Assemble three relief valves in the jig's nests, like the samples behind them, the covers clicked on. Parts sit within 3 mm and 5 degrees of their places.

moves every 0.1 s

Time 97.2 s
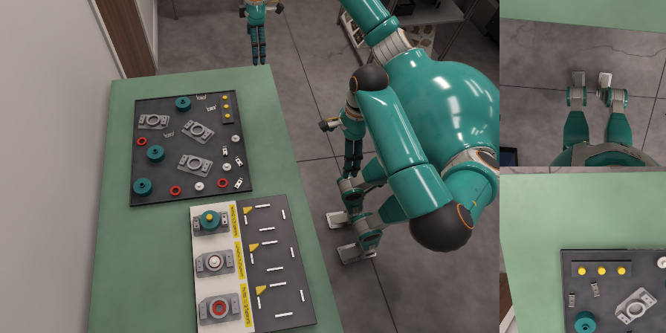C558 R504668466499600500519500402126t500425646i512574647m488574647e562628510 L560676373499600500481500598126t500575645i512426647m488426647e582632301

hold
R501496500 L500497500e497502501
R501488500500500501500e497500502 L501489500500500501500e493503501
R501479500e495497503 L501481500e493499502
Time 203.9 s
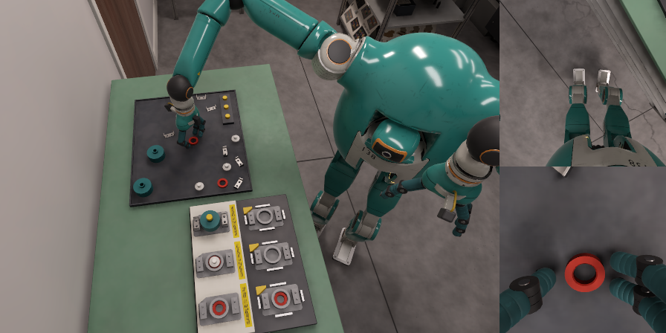C558 R452724415500600500549500587042t500470646i512529647m488529647e490624465 L588653319499600500413499549126t500575645i512426647m488426647e654622293

hold
Rt500502500i500498500m500498500
Rt500511500i500490500m500490500
R501500500t500512500i500488500m500488500
Rt500511500i500488500m500489500
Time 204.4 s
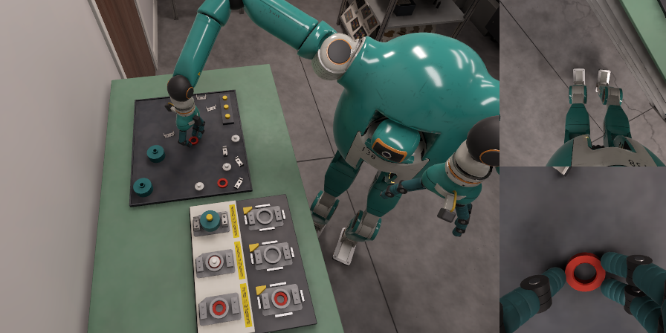C558 R453724415500600500549500587024t500479646i512521647m488520647e490624465 L588653319499600500413499549126t500575645i512426647m488426647e654622293

Rt500504499i500497499m500496499
hold
hold
R500498500t500505498i500497499m500496499
R500494501i500497500
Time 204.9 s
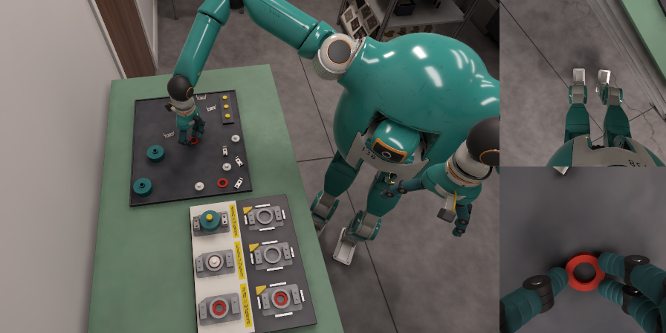C558 R453723415500600500548500587021t500481645i512519646m488519646e490624465 L588653319499600500413499549126t500575645i512426647m488426647e654622293

R500489501
R500485500t500501500
R500484500t500498501i500501500m500500501
R500485499t500498501i500500501m500500501
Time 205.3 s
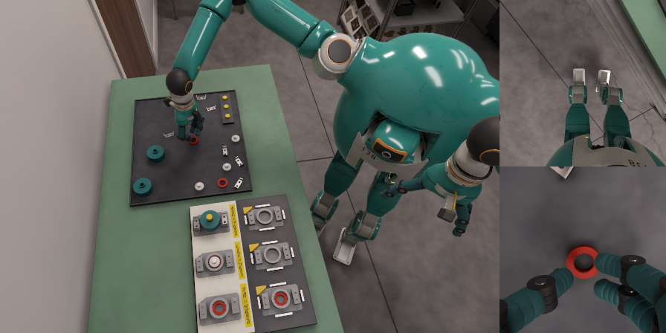C558 R453717415500600500549500587016t500484644i512517646m488516646e492622467 L588653319499600500413499549126t500575645i512426647m488426647e654622293

R500490500t500501500i500498500m500498500
R500495500t500501501m500499500
R500499500t500502499m500497499
Rt500499501i500499500m500499500
Rt500500501
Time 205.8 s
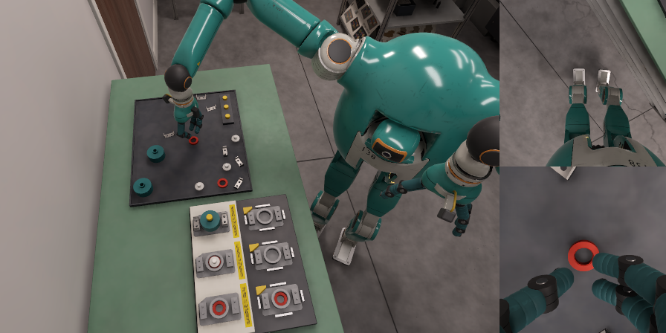C558 R453715415500600500548500587014t500484645i512516646m488514646e493621468 L588653319499600500413499549126t500575645i512426647m488426647e654622293

R500500500t500493500i500506500m500508500
Rt500486500i500514500m500515500
Ri500513500
Rt500492500
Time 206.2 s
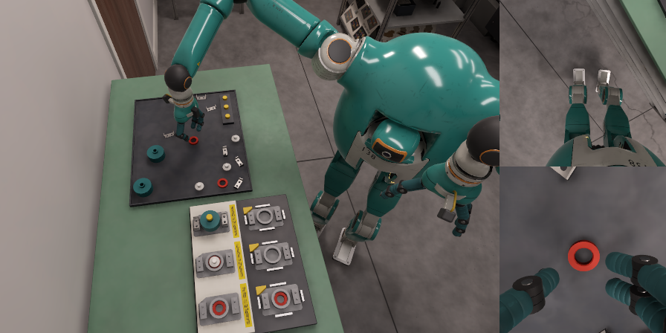C558 R453715415500600500549500587039t500471646i512527646m488527647e493621468 L588653319499600500413499549126t500575645i512426647m488426647e654622293

hold
Rm500501500
hold
R499502500
R499510501
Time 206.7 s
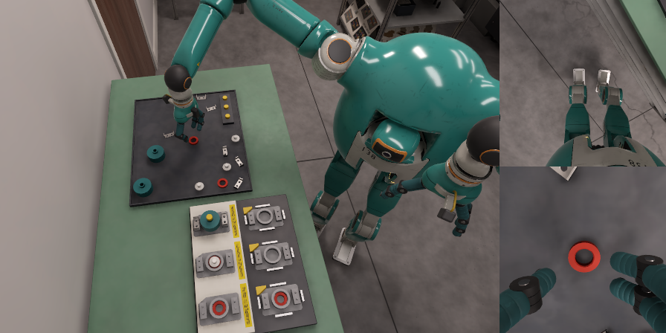C558 R452716415500600500549500587042t500470645i512529646m488529647e493621468 L588653319499600500413499549126t500575645i512426647m488426647e654622293

R500517501500501500500
R500519500
R500517500
R500512500
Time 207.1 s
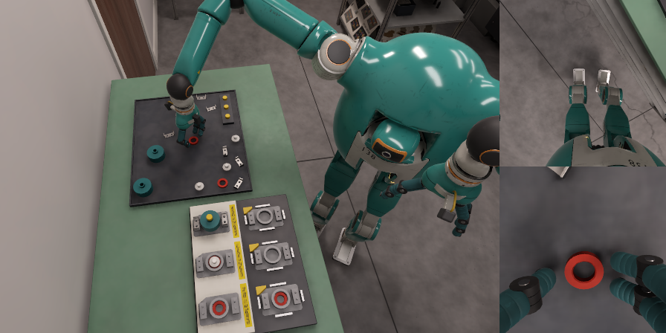C558 R452723415500600500549500587042t500470645i512529646m488529647e490623465 L588653319499600500413499549126t500575645i512426647m488426647e654622293

R499506500
hold
hold
Rt500501500i500499500m500498500
R501500500t500510500i500490500m500490500
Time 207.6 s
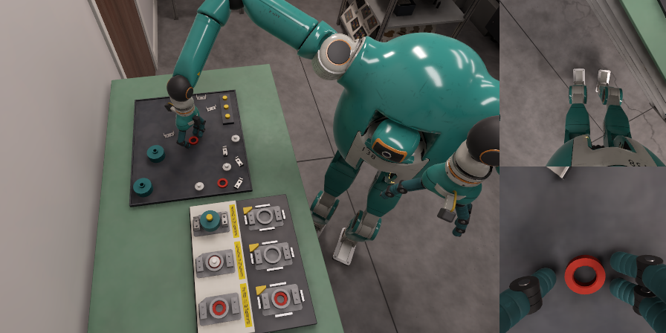C558 R452724415500600500549500587041t500471645i512529646m488528647e490624465 L588653319499600500413499549126t500575645i512426647m488426647e654622293

Rt500512500i500488500m500488500
Rt500511500i500488500m500488500
Rt500503499i500498499m500497499
Ri500500499
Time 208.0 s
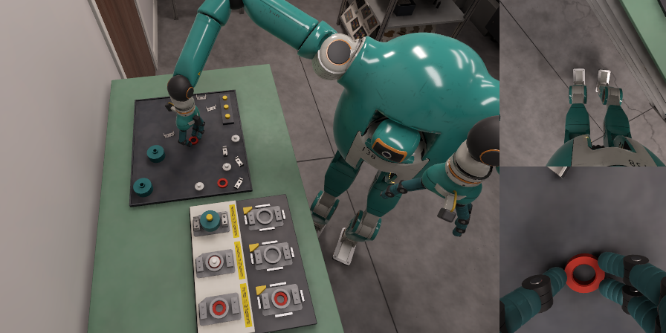C558 R453724415500600500549500587025t500478646i512520647m488520647e490624465 L588653319499600500413499549126t500575645i512426647m488426647e654622293

R500500500t500502498
R500497500t500505499i500498500m500496499
R500494500
R500489500
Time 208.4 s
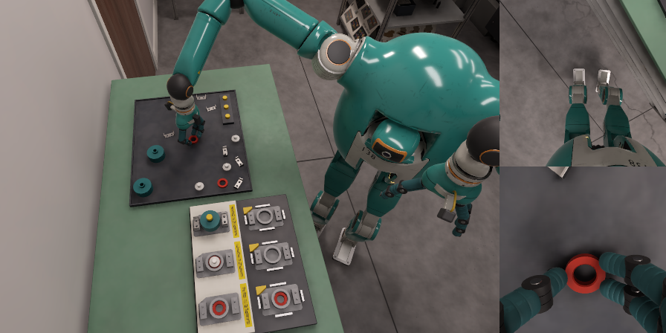C558 R453722415500600500549500587024t500479646i512521647m488521647e490623465 L588653319499600500413499549126t500575645i512426647m488426647e654622293

R500485500
R500484500t500503499i500497499
R501485500t500502500m500498500
R500489500t500501501i500496501m500498501
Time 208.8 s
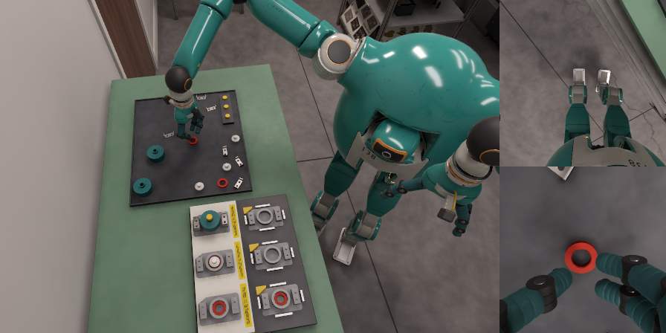C558 R453716415500600500549500587017t500484645i512518646m488517646e492621468 L588653319499600500413499549126t500575645i512426647m488426647e654622293

R500496500t500501500i500499500m500499500
Rt500500501i500498501m500499501
Rt500502499i500499499m500498499
R500500500t500503499i500498499
R499499499t500498500i500503500m500502500
R498498499t500490501i500510501m500510501
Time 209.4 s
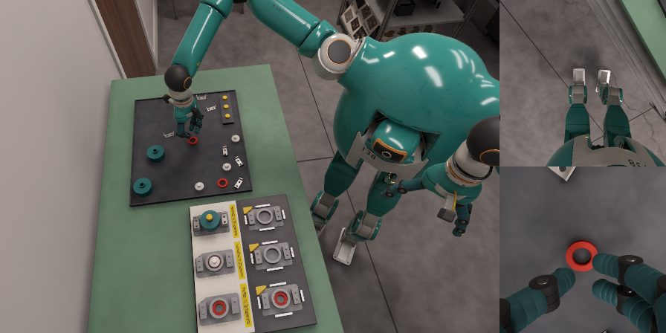C558 R452715415500600500549500587015t500484645i512516646m488516646e493621468 L588653319499600500413499549126t500575645i512426647m488426647e654622293

R498498499t500485501i500513501m500514501
Rt500487500i500511500
Rm500507500
Rt500497500
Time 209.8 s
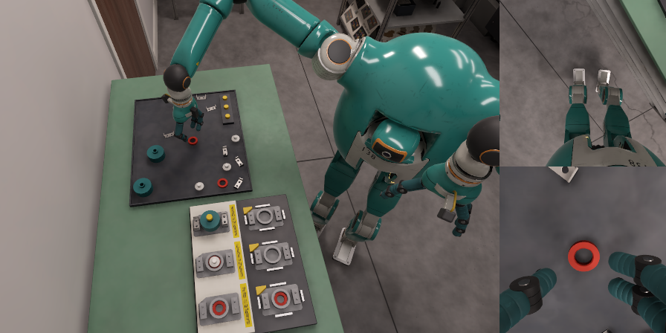C558 R452714415500600500549500587041t500470645i512528646m488528647e493621468 L588653319499600500413499549126t500575645i512426647m488426647e654622293

R500503500t500501500i500499500m500498500
R501511501t500504499i500496499m500496499
R501519502t500503500i500497500m500498500
R500519501t500503500m500497500
